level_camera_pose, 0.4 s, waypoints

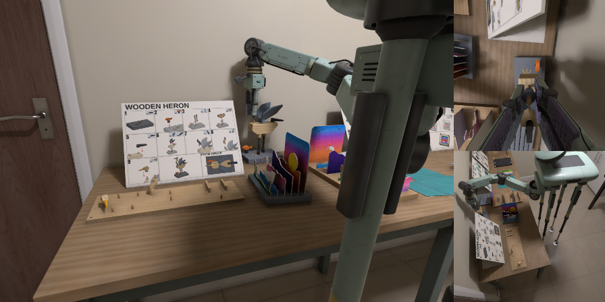R 110 145 1002, 0 100 0, -35 0 94, 16. Base. Camera 364, 0 31 95, 100 -1 0
R527536500500600500465500594016 B500500500

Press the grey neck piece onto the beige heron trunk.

R527538501500600500465500594008
